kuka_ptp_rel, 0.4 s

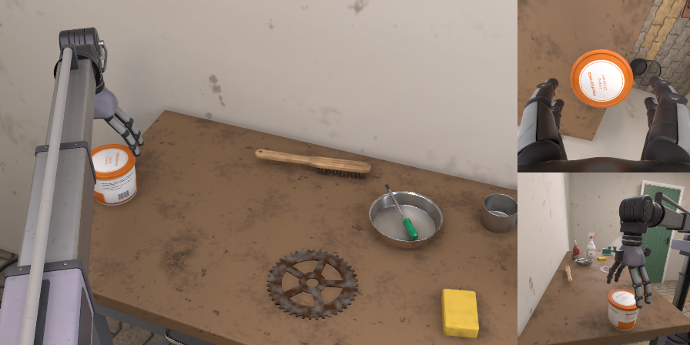R joints -31 238 244 0 -90 -79, 872 497 130, 0 -1 -100, -34 94 -1, 126, tips 18 -74 147, 18 74 146, -18 74 147, -18 -74 146. Torso joints 896. Camera -99 -341 1072, 69 33 -64, 40 -91 -4

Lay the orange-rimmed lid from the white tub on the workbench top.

SET_torso({t1 -6.4})
